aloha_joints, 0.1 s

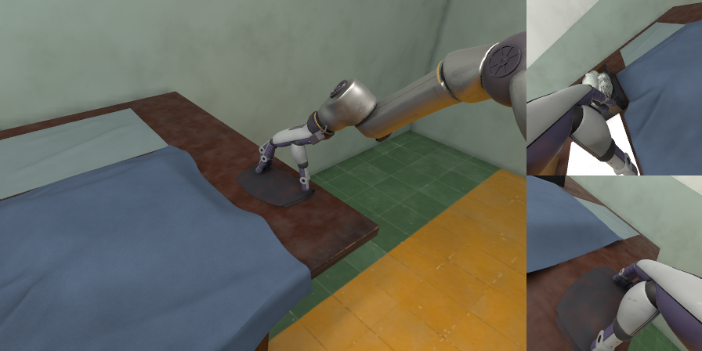R joints 27 49 79 -148 -20 111, 667 -385 24, 1 9 -100, 98 18 2, 106, tips 17 -12 135, 28 115 137, 5 116 138, -18 116 134. L joints -1 25 105 -55 21 42, 599 291 183, 0 0 -100, -100 0 0, 106, tips 17 12 136, 28 -115 137, 5 -116 138, -18 -116 134. Camera 202 141 502, 59 -58 -56, -69 -72 3
[-0.025, 0.430, 1.832, -0.968, 0.359, 0.741, 1.00, 0.017, 0.012, 0.136, 0.028, -0.115, 0.137, 0.005, -0.116, 0.138, -0.018, -0.116, 0.134, 0.464, 0.850, 1.371, -2.575, -0.344, 1.930, 1.00, 0.017, -0.012, 0.135, 0.028, 0.115, 0.137, 0.005, 0.116, 0.138, -0.018, 0.116, 0.134]

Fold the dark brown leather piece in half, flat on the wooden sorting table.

[-0.026, 0.430, 1.831, -0.967, 0.359, 0.741, 1.00, 0.017, 0.012, 0.136, 0.028, -0.115, 0.137, 0.005, -0.116, 0.138, -0.018, -0.116, 0.134, 0.485, 0.874, 1.323, -2.522, -0.433, 1.909, 1.00, 0.016, -0.012, 0.135, 0.028, 0.115, 0.137, 0.005, 0.116, 0.138, -0.018, 0.116, 0.134]
